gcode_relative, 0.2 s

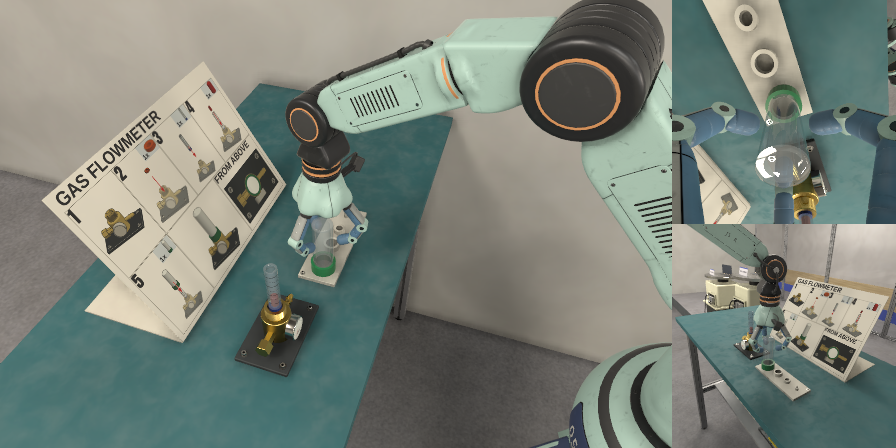R 446 -304 80, 1 0 -100, -34 94 0, 47, tips 0 -31 132, 27 16 132, -27 16 132. Camera 431 303 704, -1 -72 -69, -100 1 0

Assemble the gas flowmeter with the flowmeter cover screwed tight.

G91 G1 X0.0 Y0.0 Z0.0 A0.0 B0.0 C0.0 S38.1
M100 (thumb) 0.0 4.2 0.0
M100 (index) -3.6 -2.6 0.1
M100 (middle) 4.0 -2.1 0.1
